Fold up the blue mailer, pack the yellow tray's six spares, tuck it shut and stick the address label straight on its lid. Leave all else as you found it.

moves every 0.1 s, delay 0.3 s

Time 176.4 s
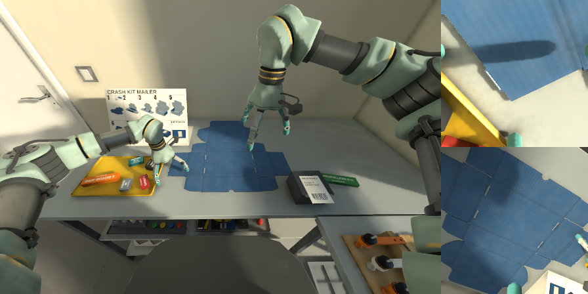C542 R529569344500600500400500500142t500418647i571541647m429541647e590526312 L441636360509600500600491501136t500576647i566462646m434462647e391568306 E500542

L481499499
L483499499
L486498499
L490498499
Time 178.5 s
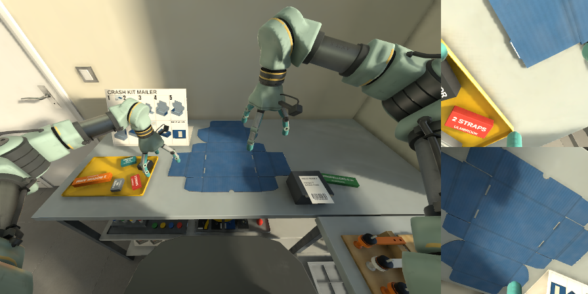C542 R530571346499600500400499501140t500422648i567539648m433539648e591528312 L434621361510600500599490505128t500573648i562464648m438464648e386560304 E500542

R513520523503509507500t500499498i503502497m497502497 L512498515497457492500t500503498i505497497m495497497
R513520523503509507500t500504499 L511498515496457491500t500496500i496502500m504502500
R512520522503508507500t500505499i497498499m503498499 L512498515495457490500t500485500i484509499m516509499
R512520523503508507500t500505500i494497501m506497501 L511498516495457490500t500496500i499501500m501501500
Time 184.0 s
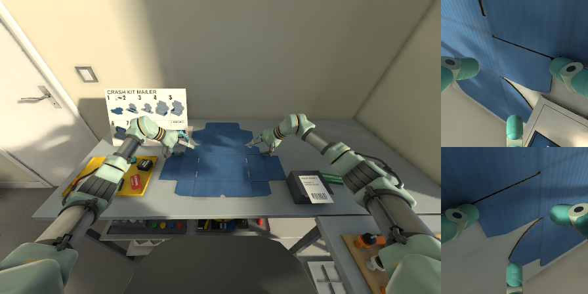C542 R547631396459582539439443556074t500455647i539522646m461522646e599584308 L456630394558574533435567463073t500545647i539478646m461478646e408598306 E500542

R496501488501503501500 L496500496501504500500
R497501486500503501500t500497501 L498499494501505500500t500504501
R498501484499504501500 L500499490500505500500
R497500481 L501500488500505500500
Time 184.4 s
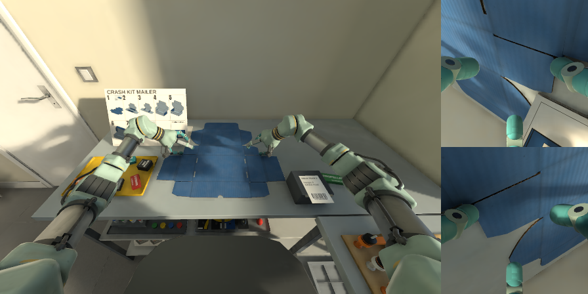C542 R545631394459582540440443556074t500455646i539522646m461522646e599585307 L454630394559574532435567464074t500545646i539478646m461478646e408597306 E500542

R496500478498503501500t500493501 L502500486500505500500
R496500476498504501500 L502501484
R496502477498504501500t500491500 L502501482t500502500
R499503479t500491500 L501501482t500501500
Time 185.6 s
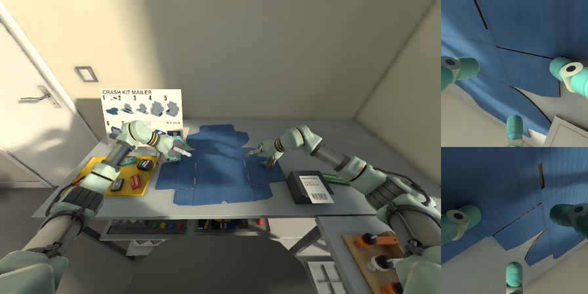C542 R544631377462582544445442560073t500457646i539522646m461522646e611589296 L453630382561575527432567470073t500545647i539478646m461478646e400601299 E500542

Lt500503500
Rt500489501
hold
R500503496t500488501
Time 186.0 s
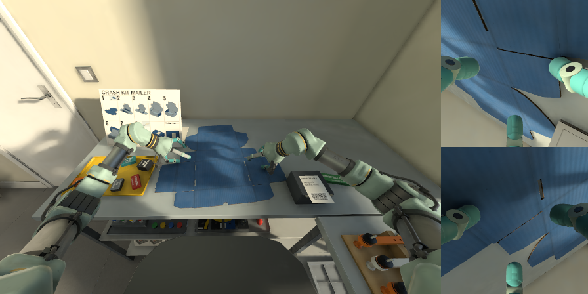C542 R544630372462582544445442560073t500456646i539522646m461522646e613589294 L453630379561575527432567470073t500544647i539478646m461478646e398602297 E500542

L501500499t500504500
R500499496 L499499502500498499500
R500494495 L497499506500497499500
R502491486498498500500 L494499510500496500500
R505489476498496499500 L494499511500496500500
R508492465498493498500t500498500 L494499511500496500500
R509494459498492497500t500506500 L494499511500496500500
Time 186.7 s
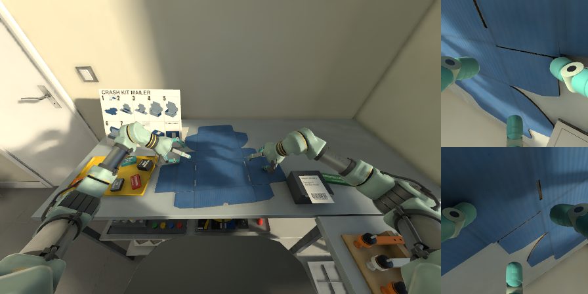C542 R544630372462582543445442561076t500452647i539522646m461522646e613589294 L453630380561574528432567469074t500545646i539478646m461478646e398603297 E500542

R509498455497491497500t500509500 L493499511500496500500
R508500455497492497500t500508499 L493499511501496500500
R508504460497492497500e516491483 L494499511501496500500
R506509466497494498500e513494485 L494499511501495500500
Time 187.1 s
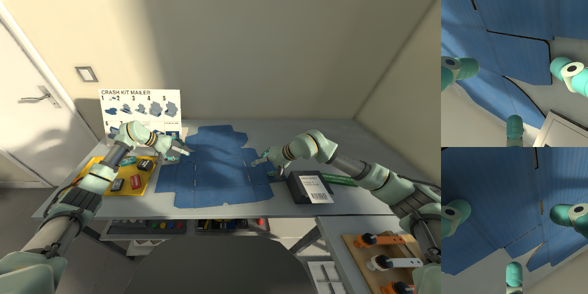C542 R546627360461584538439446558078t500449647i539522646m461522646e619586289 L450630384559575531434567465074t500545646i539478646m461478646e399601299 E500542

R504512479498496499500e507499490 L494499511500495500500
R501513489 L494499510500496500500
R498509497 L495499507t500502501
R495504499 Lt500501501
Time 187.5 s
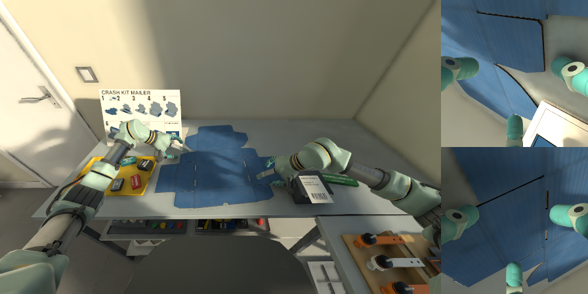C542 R549629346461586532433449554074t500455646i539522646m461522646e625583283 L448630389557574534436567462074t500546646i539478646m461478646e401600301 E500542

R492501500t500499501
R489500500t500498501 Lt500501500
R487500500
R486500499t500497501 Lt500501500
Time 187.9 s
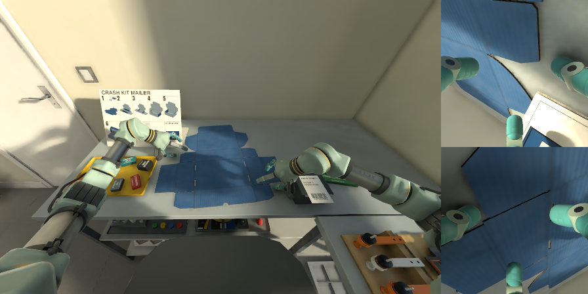C542 R549632345461586531432450554073t500457646i539522646m461522646e626585281 L446630391556575535437567460074t500546647i539478646m461478646e401599302 E500542

R486501499t500497501
R486501499500500500500
R487501498t500497501
R490500499
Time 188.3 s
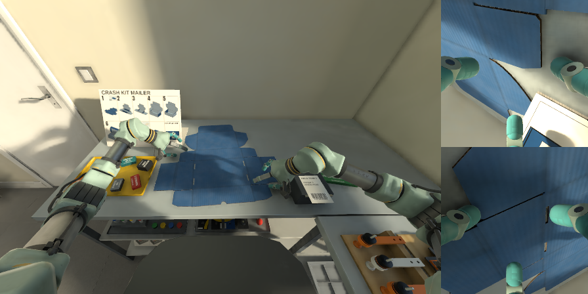C542 R545632345461587531432450554073t500456646i539522646m461522646e624586283 L446630391556575535437567461074t500546647i539478646m461478646e401599302 E500542

R496492499t500496501 Lt500501500
R500484502
R502482518501500502500
R502485537t500501499 L500499499
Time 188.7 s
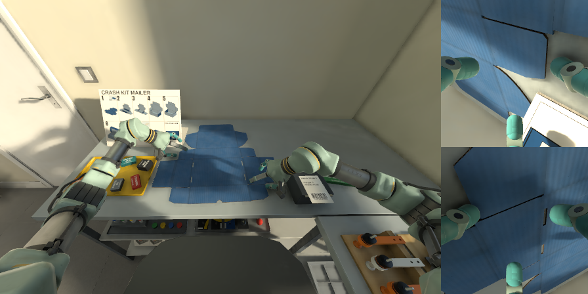C542 R542632345462587531432451554074t500455647i539522646m461522646e622586286 L447630391556575535437567461074t500545647i539478646m461478646e402599302 E500542

R500492553502501502500t500502499
R499495558502501502500t500502499
R499497559502501503500
R499497559502501503500 Lt500501499
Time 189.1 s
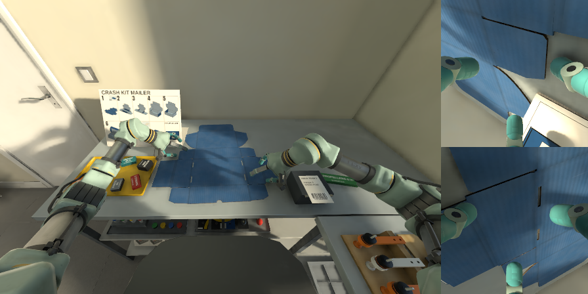C542 R542627353460586532432449553075t500453647i539522646m461522646e620585288 L446630391556575535437567461074t500545647i539478646m461478646e402599302 E500542

R499497559503501502500
R499497558503502502500
R500497552 Lt500501500
R500497544502501502500 Lt500500501
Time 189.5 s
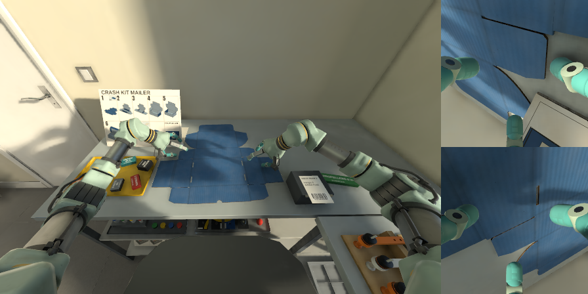C542 R542626373457584533435446553074t500455646i539522646m461522646e612585297 L447630391556575535437567460074t500545646i539478646m461478646e402599302 E500542

R500497533502501501500
R499498524
R500498513
hold
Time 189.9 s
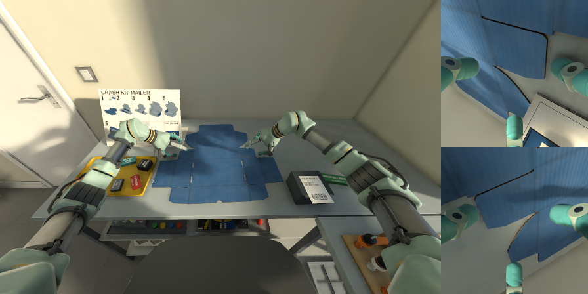C542 R542626391456582535436443553074t500455646i539522646m461522646e601584306 L447630391556575535437567461074t500545646i539478646m461478646e402599301 E500542

R500498500 Lt500501500
hold
hold
hold
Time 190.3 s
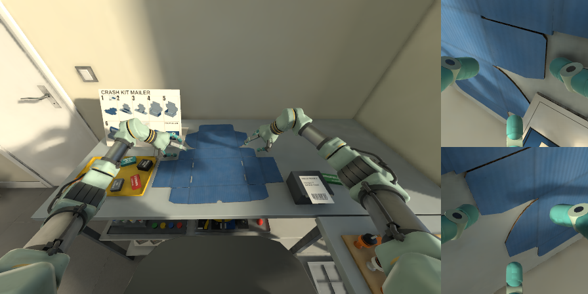C542 R542626396456582537437443553074t500455646i539522646m461522646e596582310 L447630391556575535437567461073t500545647i539478646m461478646e402599301 E500542

hold
R500497498
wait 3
Lt500502500
hold
